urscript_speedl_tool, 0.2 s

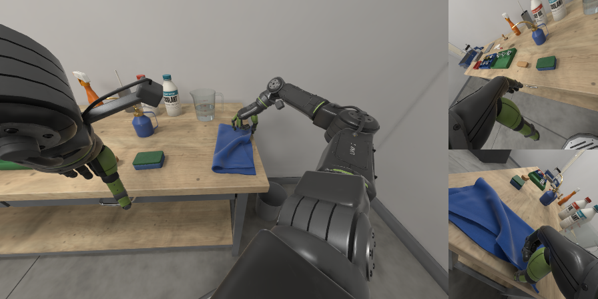R 89 368 581, -8 100 0, -99 -8 -7, 13, tips 7 5 124, 19 31 89, 5 34 88, -13 84 121, -28 50 109. L -211 229 180, 0 100 0, 73 0 -68, 96, tips 15 12 123, 21 -106 124, 4 -106 125, -13 -107 122, -28 -104 102. Head -47 39. Camera 394, 0 63 78, 100 0 0

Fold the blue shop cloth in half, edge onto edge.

speedl(in_tool([0.012, -0.007, -0.112, 0.00, -0.01, 0.18]), a=5) # right
rq_move(94) # right
set_thumb([0.020, -0.007, 0.000]) # right
set_index([0.004, 0.189, 0.108]) # right
set_middle([-0.003, 0.182, 0.107]) # right
set_ring([-0.001, 0.018, -0.002]) # right
set_little([0.005, 0.125, 0.002]) # right
speedl(in_tool([0.002, -0.001, 0.000, 0.00, 0.00, 0.00]), a=5) # left
rq_move(0) # left
set_thumb([0.000, 0.000, 0.000]) # left
set_index([0.000, 0.000, 0.000]) # left
set_middle([0.000, 0.000, 0.000]) # left
set_ring([0.000, 0.000, 0.000]) # left
set_little([0.000, 0.000, 0.000]) # left
set_head([0.00, 0.00])
